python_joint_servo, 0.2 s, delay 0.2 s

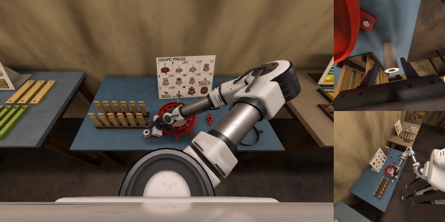R joints 53 110 -134 135 -70 10 135, 541 115 828, -1 61 -79, -100 0 0, 60. Torso joints 684. Base. Head 0 54. Camera 243 0 1466, 58 0 -81, 0 -100 0
arm.servo_j([0.923, 1.923, -2.338, 2.351, -1.219, 0.168, 2.363])
arm.gripper.move(0.060)
torso.move(0.684)
base.move(0.000, 0.000, 0.000)
head.move(0.001, 0.951)

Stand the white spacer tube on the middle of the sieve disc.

arm.servo_j([0.888, 1.926, -2.363, 2.343, -1.229, 0.135, 2.383])
